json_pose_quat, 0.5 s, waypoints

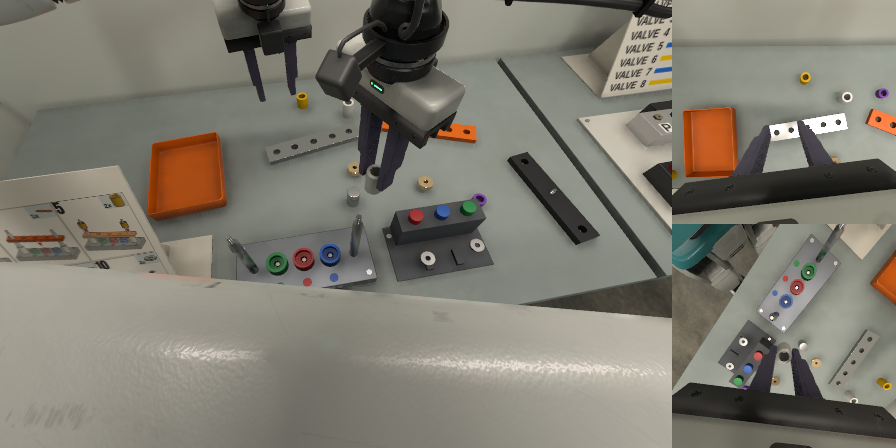R 392 -31 184, 1 -1 -100, 71 71 0, 27. L 605 163 154, 22 11 -97, 42 -91 -1, 50. Base. Head 5 62. Camera 134 5 504, 47 4 -88, 9 -100 0
{"right": {"position": [0.392, -0.031, 0.184], "rotation": [0.006, 0.382, 0.924, -0.001], "gripper": 0.027}, "left": {"position": [0.605, 0.163, 0.154], "rotation": [0.032, -0.969, -0.210, -0.122], "gripper": 0.050}, "base": [0.000, 0.000, 0.000], "head": [0.087, 1.083]}

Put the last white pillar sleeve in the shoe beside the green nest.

{"right": {"position": [0.331, -0.012, 0.212], "rotation": [-0.002, 0.382, 0.924, -0.005], "gripper": 0.017}, "left": {"position": [0.683, 0.077, 0.113], "rotation": [0.011, -0.976, -0.047, -0.213]}}
